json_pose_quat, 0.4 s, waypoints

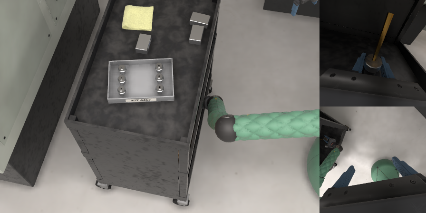R 635 91 675, 0 0 -100, 0 -100 0, 110. L 811 640 93, 71 65 -27, 67 -74 0, 40. Camera -128 1246 2143, 42 -21 -88, -53 -85 -4
{"right": {"position": [0.635, 0.091, 0.675], "rotation": [0.001, 1.000, 0.000, -0.001], "gripper": 0.110}, "left": {"position": [0.811, 0.640, 0.093], "rotation": [0.216, -0.744, -0.287, -0.564], "gripper": 0.040}}

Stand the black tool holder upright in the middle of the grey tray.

{"right": {"position": [0.635, 0.090, 0.675], "rotation": [0.001, 1.000, 0.000, 0.000]}, "left": {"position": [0.797, 0.629, 0.146], "gripper": 0.030}}
